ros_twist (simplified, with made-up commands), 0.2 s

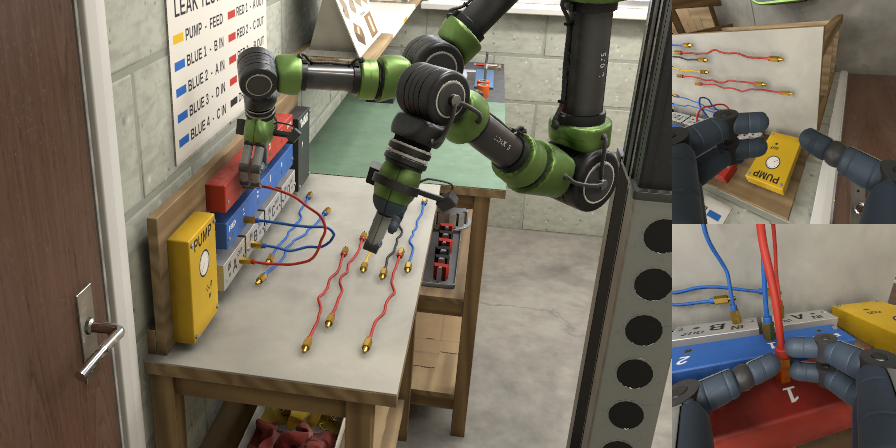R 639 21 1060, 4 26 -96, -7 96 26, 4, tips 0 -11 126, 12 9 131, -12 11 132. L 329 381 1143, 23 -38 -90, 17 92 -35, 24, tips 0 21 129, 12 -20 130, -12 -20 130. Base. Camera 184 1411 1614, 18 -90 -40, -98 -21 2

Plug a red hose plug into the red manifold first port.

right_twist: {linear: {x: -0.010, y: -0.002, z: -0.003}, angular: {x: 0.00, y: 0.00, z: 0.00}}
right_gripper: {position: 0.000}
right_thumb: {thumb_x: 0.000, thumb_y: -0.043, thumb_z: 0.023}
right_index: {index_x: 0.000, index_y: 0.045, index_z: 0.018}
right_middle: {middle_x: 0.000, middle_y: 0.044, middle_z: 0.013}
left_twist: {linear: {x: 0.006, y: 0.000, z: -0.002}, angular: {x: 0.00, y: 0.00, z: 0.00}}
left_gripper: {position: 0.024}
left_thumb: {thumb_x: 0.000, thumb_y: 0.000, thumb_z: 0.000}
left_index: {index_x: 0.000, index_y: 0.000, index_z: 0.000}
left_middle: {middle_x: 0.000, middle_y: 0.000, middle_z: 0.000}
cmd_vel: {linear: {x: 0.003, y: 0.000}, angular: {z: 0.00}}
